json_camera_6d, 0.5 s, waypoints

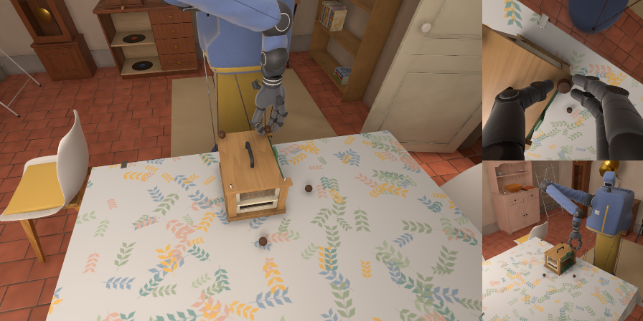R 96 -121 916, 0 68 73, 80 -44 41, 32, tips 0 -28 177, 15 27 178, -15 27 178. Base. Camera 785, 0 -68 -73
{"arm": {"position": [0.096, -0.121, 0.916], "rotation": [-0.599, -0.589, 0.543, 0.801, -0.437, 0.409], "gripper": 0.032, "thumb": [0.000, -0.028, 0.177], "index": [0.015, 0.027, 0.178], "middle": [-0.015, 0.027, 0.178]}, "base": [0.000, 0.000, 0.000]}

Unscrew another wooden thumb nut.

{"arm": {"position": [0.096, -0.123, 0.917], "rotation": [0.318, -0.695, 0.645, 0.948, 0.233, -0.215], "gripper": 0.031, "thumb": [0.000, -0.027, 0.177], "index": [0.015, 0.027, 0.178], "middle": [-0.015, 0.027, 0.178]}, "base": [0.000, 0.000, 0.000]}
